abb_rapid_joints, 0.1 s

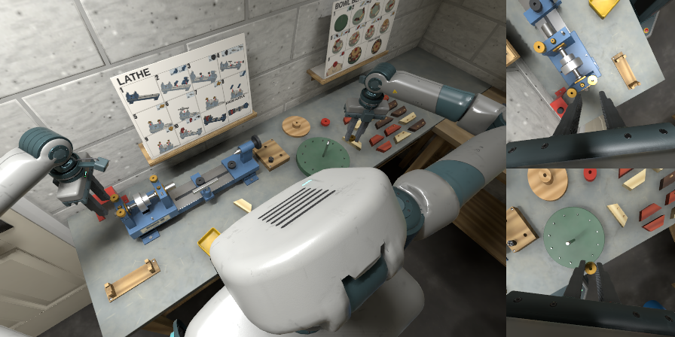R joints 81 98 -84 115 -90 87 -123, 378 -605 199, 0 0 -100, -64 -77 0, 23. L joints 90 45 -85 108 92 -95 -51, 580 234 240, 0 0 -100, -92 40 0, 39. Torso joints 804. Base. Camera 49 83 926, 47 -34 -82, -57 -82 1
T_ROB_R: MoveAbsJ [81.1,98.1,-83.9,114.8,-90.3,86.9,-123.4], vmax, fine, tool0;
T_ROB_R: g_MoveTo 23.5;
T_ROB_L: MoveAbsJ [90.0,45.2,-85.0,108.2,91.5,-94.5,-50.6], vmax, fine, tool0;
T_ROB_L: g_MoveTo 38.5;
Set_torso [804.3];
Set_base [0.0,0.0,0.0];

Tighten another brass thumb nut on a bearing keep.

T_ROB_R: MoveAbsJ [81.0,93.0,-81.8,120.2,-90.3,89.0,-117.9], vmax, fine, tool0;
T_ROB_R: g_MoveTo 0.3;
T_ROB_L: MoveAbsJ [89.8,45.5,-84.9,107.2,91.3,-94.6,-41.4], vmax, fine, tool0;
